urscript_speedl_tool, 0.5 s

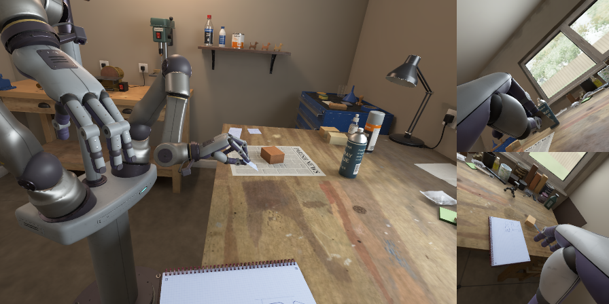R -207 171 359, 0 100 0, 86 0 -52, 106, tips 17 -25 128, 30 128 130, 6 129 130, -19 129 126. L 76 354 724, 85 51 12, -51 86 -6, 0, tips 17 -44 136, 23 -56 138, 6 -57 137, -11 -28 71. Camera 1365, 3 41 91, 100 -6 0

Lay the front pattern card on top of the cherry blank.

speedl(in_tool([0.000, 0.000, 0.000, 0.00, 0.00, 0.00]), a=5) # right
rq_move(0) # right
set_thumb([0.000, 0.000, 0.000]) # right
set_index([0.000, 0.000, 0.000]) # right
set_middle([0.000, 0.000, 0.000]) # right
set_ring([0.000, 0.000, 0.000]) # right
speedl(in_tool([-0.188, -0.069, 0.106, -0.01, -0.14, -0.09]), a=5) # left
rq_move(255) # left
set_thumb([0.000, 0.000, 0.000]) # left
set_index([0.000, 0.000, 0.000]) # left
set_middle([0.000, 0.000, 0.000]) # left
set_ring([0.000, 0.000, 0.000]) # left
